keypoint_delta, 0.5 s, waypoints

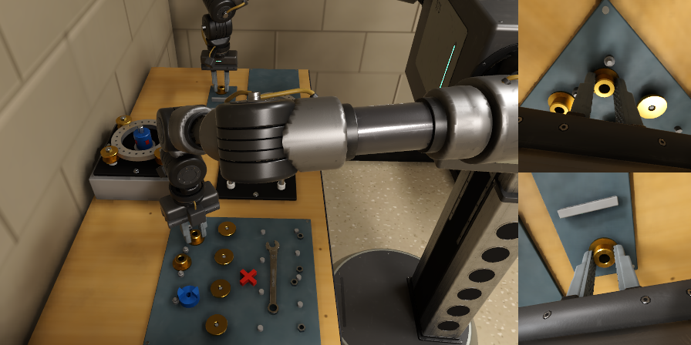R -123 711 1174, 0 100 0, -100 0 1, 25. L -140 711 567, 0 100 0, 87 0 49, 25. Base. Camera 727, 0 68 73, 100 0 0

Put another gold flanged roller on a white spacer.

R502453495475500501525500500 L500500500478500488522500512 B500500500
